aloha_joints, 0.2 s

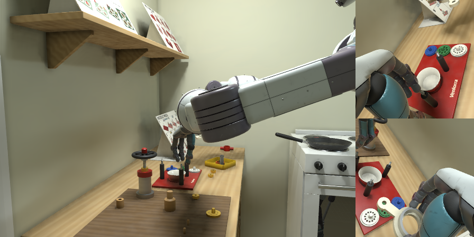R joints 81 61 -67 89 90 -55 -21, 766 -369 205, 0 0 -100, 75 67 0, 54, tips 22 20 153, 34 92 155, 9 96 155. L joints 86 32 -85 102 48 -58 42, 709 -49 140, 0 0 -100, -82 57 0, 37, tips 21 -29 153, 33 -87 154, 9 -87 154. Torso joints 524. Base. Camera 282 1089 457, 37 -92 -12, -93 -37 -1
[1.500, 0.560, -1.480, 1.777, 0.841, -1.013, 0.729, 0.31, 0.021, -0.029, 0.153, 0.033, -0.087, 0.154, 0.009, -0.087, 0.154, 1.411, 1.071, -1.172, 1.550, 1.570, -0.952, -0.359, 0.45, 0.022, 0.020, 0.153, 0.034, 0.092, 0.155, 0.009, 0.096, 0.155, 0.524, 0.000, 0.000, 0.000]

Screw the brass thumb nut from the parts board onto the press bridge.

[1.491, 0.588, -1.476, 1.812, 0.835, -1.028, 0.750, 0.31, 0.021, -0.029, 0.153, 0.033, -0.087, 0.155, 0.009, -0.086, 0.154, 1.409, 1.032, -1.175, 1.580, 1.535, -0.950, -0.311, 0.33, 0.024, 0.038, 0.151, 0.033, 0.085, 0.153, 0.009, 0.085, 0.152, 0.524, 0.000, 0.000, 0.000]
